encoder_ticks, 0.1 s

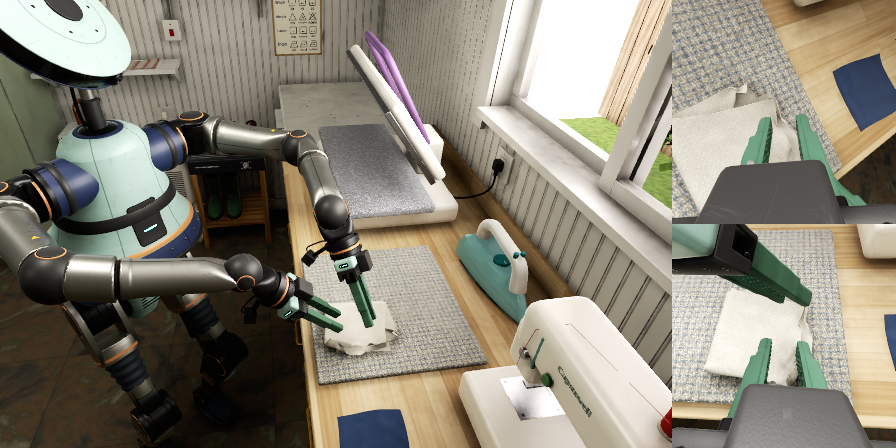R joints 95 11 -105 67 -86 33 -163, 629 72 990, 47 55 -69, 69 -72 -11, 24. L joints 90 22 -91 63 74 -60 72, 680 119 988, 53 -14 -83, 34 -87 37, 24. Torso joints 352. Camera 988 -422 1662, -48 66 -58, 80 59 1
3129,2173,849,2808,1074,2420,190,24,3076,2301,1014,2769,2894,1369,2869,24,352

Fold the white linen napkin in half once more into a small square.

3149,2170,834,2815,1091,2417,196,24,3090,2306,1007,2776,2907,1363,2868,24,351
